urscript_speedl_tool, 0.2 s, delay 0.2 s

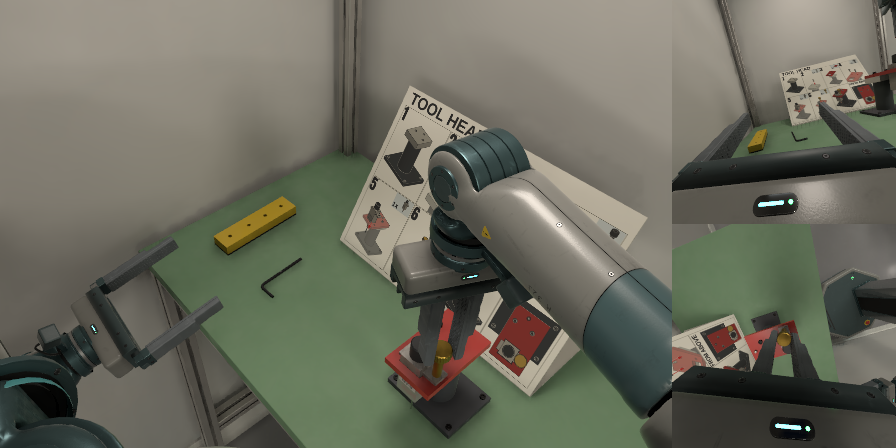R 124 595 419, -1 100 0, -97 -1 -25, 25. L -220 689 619, 78 -23 58, 61 10 -79, 128. Base. Camera 788, 0 69 73, 100 0 0

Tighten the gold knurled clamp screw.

speedl(in_tool([-0.004, 0.002, 0.000, 0.03, -0.01, 2.13]), a=5) # right
rq_move(255) # right
speedl(in_tool([0.000, 0.000, 0.000, 0.00, 0.00, 0.00]), a=5) # left
rq_move(0) # left
set_base([0.000, 0.000, 0.00])
